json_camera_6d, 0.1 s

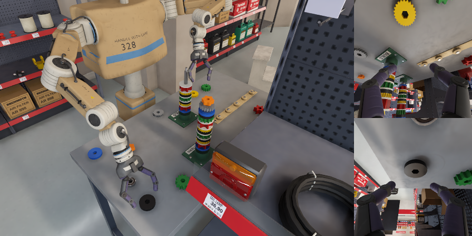R -111 263 768, 39 90 21, 73 -44 52, 74, tips 0 -45 146, 0 45 147. L 125 -208 1196, 8 98 19, 98 -11 15, 70, tips 0 44 146, 0 -43 147. Base. Camera 754, 1 -76 -65
{"right": {"position": [-0.111, 0.263, 0.768], "rotation": [-0.559, 0.045, 0.828, 0.732, -0.443, 0.519], "gripper": 0.074, "thumb": [0.000, -0.045, 0.146], "index": [0.000, 0.045, 0.147]}, "left": {"position": [0.125, -0.208, 1.196], "rotation": [-0.163, -0.175, 0.971, 0.983, -0.109, 0.145], "gripper": 0.070, "thumb": [0.000, 0.044, 0.146], "index": [0.000, -0.043, 0.147]}, "base": [0.000, 0.000, 0.000]}

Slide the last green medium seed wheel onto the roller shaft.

{"right": {"position": [-0.111, 0.262, 0.768], "rotation": [-0.560, 0.045, 0.827, 0.732, -0.442, 0.519], "gripper": 0.075, "thumb": [0.000, -0.046, 0.146], "index": [0.000, 0.045, 0.147]}, "left": {"position": [0.145, -0.217, 1.240], "rotation": [-0.140, -0.177, 0.974, 0.988, -0.092, 0.126], "gripper": 0.070, "thumb": [0.000, 0.043, 0.146], "index": [0.000, -0.043, 0.147]}, "base": [0.000, 0.000, 0.000]}
